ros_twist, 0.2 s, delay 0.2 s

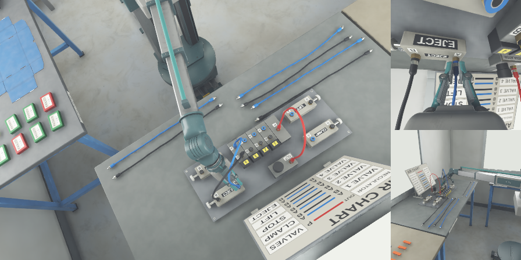R 1031 -215 74, 59 16 -79, -26 97 0, 12. Base. Camera 1158 -244 1066, -36 1 -93, 51 84 -19

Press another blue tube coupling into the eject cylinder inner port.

twist: {linear: {x: 0.002, y: 0.001, z: -0.003}, angular: {x: 0.00, y: 0.00, z: 0.00}}
gripper: {position: 0.027}
cmd_vel: {linear: {x: 0.000, y: 0.000}, angular: {z: 0.00}}
